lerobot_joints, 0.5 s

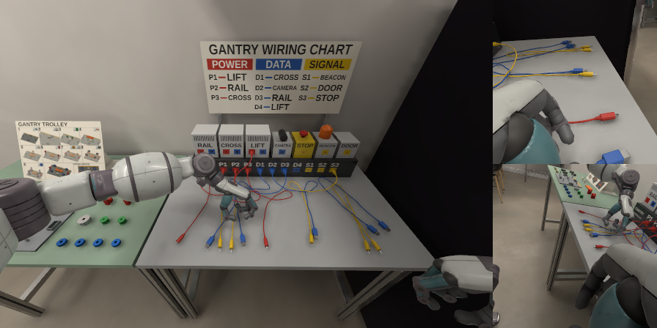R joints 88 114 -85 134 127 -55 -54, 304 -409 145, -23 13 -96, 50 87 0, 12, tips 24 36 133, 26 81 136, 8 54 93. L joints 95 41 -90 95 119 -58 -31, 599 23 40, -46 -9 -88, -19 98 0, 14, tips 24 -34 133, 26 -83 135, 9 -54 93. Torso joints 479. Base. Head 0 37. Camera 204 0 605, 80 0 -60, 0 -100 0
{"right_j1.pos": 88.3, "right_j2.pos": 114.1, "right_j3.pos": -84.9, "right_j4.pos": 133.6, "right_j5.pos": 126.7, "right_j6.pos": -55.2, "right_j7.pos": -54.3, "right_grip.pos": 10, "right_thumb_x.pos": 24.2, "right_thumb_y.pos": 35.7, "right_thumb_z.pos": 133.3, "right_index_x.pos": 26.0, "right_index_y.pos": 81.0, "right_index_z.pos": 135.5, "right_middle_x.pos": 8.3, "right_middle_y.pos": 54.5, "right_middle_z.pos": 92.9, "left_j1.pos": 95.3, "left_j2.pos": 41.1, "left_j3.pos": -90.5, "left_j4.pos": 95.4, "left_j5.pos": 119.0, "left_j6.pos": -58.1, "left_j7.pos": -30.7, "left_grip.pos": 12, "left_thumb_x.pos": 24.1, "left_thumb_y.pos": -33.9, "left_thumb_z.pos": 132.8, "left_index_x.pos": 25.7, "left_index_y.pos": -82.7, "left_index_z.pos": 134.9, "left_middle_x.pos": 8.6, "left_middle_y.pos": -54.2, "left_middle_z.pos": 92.9, "t1.pos": 478.7, "forward.pos": 0.0, "left.pos": 0.0, "turn_left.pos": 0.0, "pan.pos": 0.0, "tilt.pos": 37.1}

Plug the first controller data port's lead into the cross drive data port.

{"right_j1.pos": 88.3, "right_j2.pos": 114.2, "right_j3.pos": -84.9, "right_j4.pos": 133.6, "right_j5.pos": 126.8, "right_j6.pos": -55.2, "right_j7.pos": -54.3, "right_grip.pos": 10, "right_thumb_x.pos": 23.9, "right_thumb_y.pos": 35.1, "right_thumb_z.pos": 133.3, "right_index_x.pos": 26.0, "right_index_y.pos": 80.4, "right_index_z.pos": 135.4, "right_middle_x.pos": 8.0, "right_middle_y.pos": 54.6, "right_middle_z.pos": 92.6, "left_j1.pos": 94.9, "left_j2.pos": 41.9, "left_j3.pos": -90.7, "left_j4.pos": 97.6, "left_j5.pos": 117.9, "left_j6.pos": -57.0, "left_j7.pos": -29.4, "left_grip.pos": 12, "left_thumb_x.pos": 24.1, "left_thumb_y.pos": -33.8, "left_thumb_z.pos": 132.8, "left_index_x.pos": 25.3, "left_index_y.pos": -82.3, "left_index_z.pos": 134.6, "left_middle_x.pos": 8.6, "left_middle_y.pos": -54.3, "left_middle_z.pos": 93.0, "t1.pos": 478.7, "forward.pos": 0.0, "left.pos": 0.2, "turn_left.pos": 0.0, "pan.pos": -0.2, "tilt.pos": 37.1}
